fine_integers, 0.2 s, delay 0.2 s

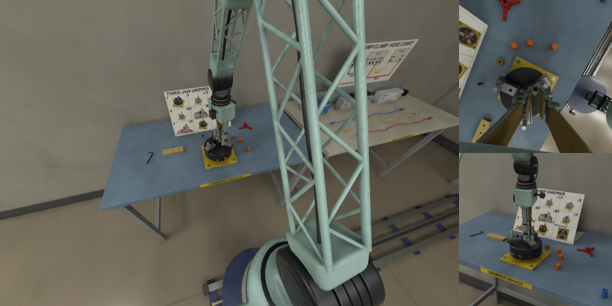R 684 61 146, 0 0 -100, -95 -33 0, 17. Camera 56 190 745, 65 -17 -74, -26 -97 0
68432,6142,14563,25579,-18237,38,1733

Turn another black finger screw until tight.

68919,6207,14609,20765,-23567,45,42
